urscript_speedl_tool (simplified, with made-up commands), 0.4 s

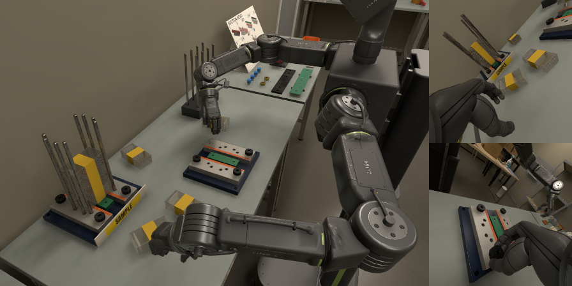R 5 603 869, 1 100 0, 21 0 -98, 20, tips 13 21 105, 19 55 106, 5 54 105, -8 36 47, -18 35 43. L -88 589 367, 0 100 0, 81 0 -59, 43, tips 13 -11 104, 20 -67 105, 5 -67 105, -8 -34 55, -18 -32 50. Base. Camera 691, 0 61 79, 100 -1 0

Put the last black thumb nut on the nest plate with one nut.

right: speedl(in_tool([-0.031, 0.027, 0.031, -0.01, 0.00, -0.34]), a=5)
right: rq_move(239)
right: set_thumb([0.000, 0.000, 0.000])
right: set_index([0.000, 0.000, 0.000])
right: set_middle([0.000, 0.000, 0.000])
right: set_ring([0.000, 0.000, 0.000])
right: set_little([0.000, 0.000, 0.000])
left: speedl(in_tool([0.000, 0.000, 0.000, 0.00, 0.00, 0.00]), a=5)
left: rq_move(120)
left: set_thumb([0.000, 0.000, 0.000])
left: set_index([0.000, 0.000, 0.000])
left: set_middle([0.000, 0.000, 0.000])
left: set_ring([0.000, 0.000, 0.000])
left: set_little([0.000, 0.000, 0.000])
set_base([0.000, 0.000, 0.000])
